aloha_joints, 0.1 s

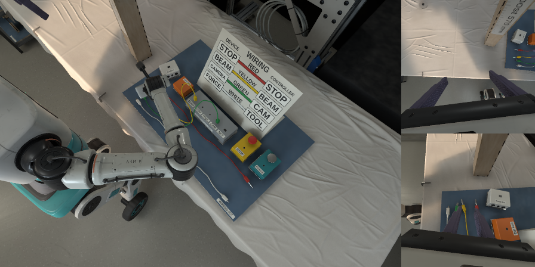R joints 76 54 -90 111 -99 47 -6, 486 -105 111, 27 51 -82, 89 -46 0, 38. L joints 116 72 -79 116 -79 106 -134, 408 336 365, 29 0 -96, 0 -100 0, 128. Torso joints 311. Base. Camera 153 -604 976, 30 20 -93, 56 -83 0
[2.020, 1.255, -1.387, 2.028, -1.379, 1.842, -2.339, 1.00, 1.323, 0.936, -1.571, 1.936, -1.722, 0.825, -0.102, 0.29, 0.311, 0.000, 0.000, 0.000]

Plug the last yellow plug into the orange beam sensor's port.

[2.020, 1.255, -1.388, 2.028, -1.379, 1.842, -2.339, 1.00, 1.250, 0.937, -1.551, 1.845, -1.539, 0.752, -0.454, 0.29, 0.311, 0.000, 0.000, 0.000]
